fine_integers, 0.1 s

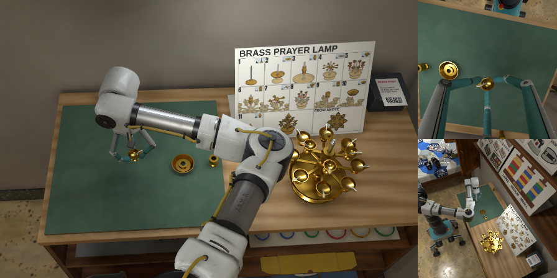R 548 -86 107, 0 0 -100, 35 94 0, 28, tips 0 -20 199, 18 10 199, -18 10 199. Base. Camera -124 -221 1183, 55 -6 -83, -7 -100 3
54815,-8583,10724,5506,30927,47,2816,0,-2049,19876,1775,1035,19919,-1763,1026,19906,0,0,0

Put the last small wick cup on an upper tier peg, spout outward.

55390,-15982,12700,2648,31282,30,1368,0,-1754,19827,1403,784,19801,-1502,791,19806,1,-10,-2
